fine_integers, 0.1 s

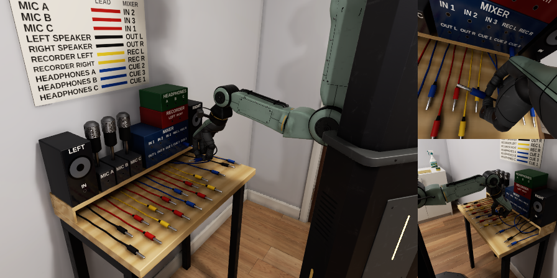R 381 244 77, -33 6 -94, 91 29 -30, 0, tips 22 46 128, 26 65 130, 8 54 76, -14 52 68. Base. Camera -464 469 539, 88 -25 -39, -27 -96 2
38110,24398,7673,-16978,-22570,2184,0,2209,4602,12808,2600,6515,13030,804,5409,7593,-1373,5200,6779,0,0,0

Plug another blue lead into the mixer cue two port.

39461,25469,8161,-19585,-19171,1437,0,2342,5446,12382,2697,5634,12535,805,5419,7595,-1371,5123,6778,11,0,5
